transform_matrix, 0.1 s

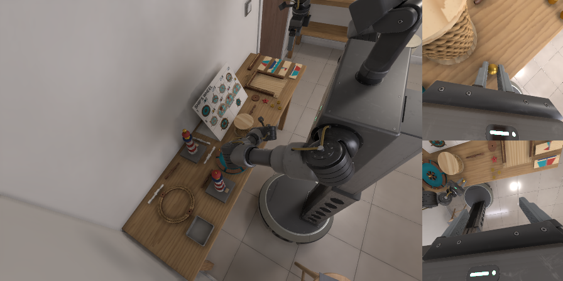R 340 -348 504, 0 0 -100, 0 -100 0, 110. L 370 -117 20, 32 -47 -82, -82 -57 0, 21. Base. Camera 166 597 1118, 36 -41 -84, -87 -48 -14
right matrix: 1.000 0.001 -0.001 0.340 0.001 -1.000 0.001 -0.348 -0.001 -0.001 -1.000 0.504; gripper: 0.110
left matrix: 0.467 -0.822 0.324 0.370 -0.676 -0.569 -0.468 -0.117 0.569 0.000 -0.822 0.020; gripper: 0.021
base: 0.000 0.000 0.000

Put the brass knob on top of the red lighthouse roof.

left matrix: 0.468 -0.822 0.324 0.371 -0.676 -0.569 -0.469 -0.114 0.570 0.000 -0.822 0.030; gripper: 0.010
